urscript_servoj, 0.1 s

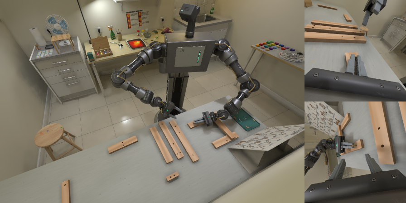R joints 75 51 -108 117 -15 0 -47, 452 -113 127, 15 80 -58, 24 -59 -77, 60. L joints 52 36 -88 89 -21 21 -138, 478 37 46, 0 -93 -38, -100 0 0, 6. Torso joints 782. Base. Camera 1104 -331 975, -69 2 -73, 6 100 -2
servoj([1.3014, 0.8893, -1.8849, 2.0458, -0.2687, -0.0018, -0.8289]) # right
rq_move(115) # right
servoj([0.9004, 0.6232, -1.5320, 1.5549, -0.3635, 0.3726, -2.4017]) # left
rq_move(241) # left
set_torso([0.782])
set_base([0.000, 0.000, 0.0000])

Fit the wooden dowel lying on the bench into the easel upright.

servoj([0.8999, 0.6193, -1.5329, 1.5507, -0.3635, 0.3726, -2.4028]) # left
rq_move(255) # left
set_base([0.000, 0.000, -0.0001])
